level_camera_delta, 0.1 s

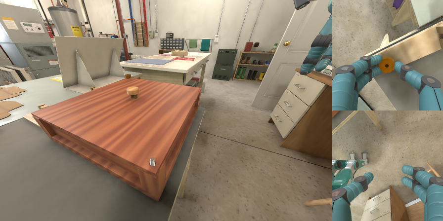R 319 43 258, 0 100 0, 83 0 55, 50, tips 0 -34 146, 12 33 147, -12 33 147. L -750 216 -170, 0 100 0, 82 0 57, 19, tips 0 19 145, 12 -18 146, -12 -17 147. Base. Head -30 32. Camera 246, 0 53 85, 100 0 0

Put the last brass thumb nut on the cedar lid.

R500500500500500500499t500500500i500500500m500500500 L500500500500500500485t500492497i500507498m500506497 B500500500 E501500
